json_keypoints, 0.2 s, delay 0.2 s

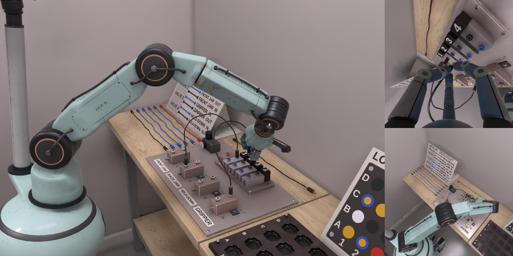R 532 -228 130, 26 56 -79, -96 17 -20, 12, tips 0 -3 144, 16 10 146, -17 10 152. Camera -279 -1015 755, 53 73 -44, 81 -59 -2
{"arm": {"points": [500.4, -295.2, 224.3, 547.4, -231.1, 133.0, 516.8, -225.7, 126.5], "thumb": [0.0, -3.1, 144.3], "index": [16.3, 9.6, 146.2], "middle": [-16.7, 10.4, 152.1]}}

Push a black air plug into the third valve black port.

{"arm": {"points": [503.7, -302.2, 188.1, 548.5, -234.3, 99.2, 529.1, -230.0, 95.1], "thumb": [0.0, 3.3, 140.6], "index": [17.2, 9.2, 146.3], "middle": [-6.3, 0.6, 147.0]}}
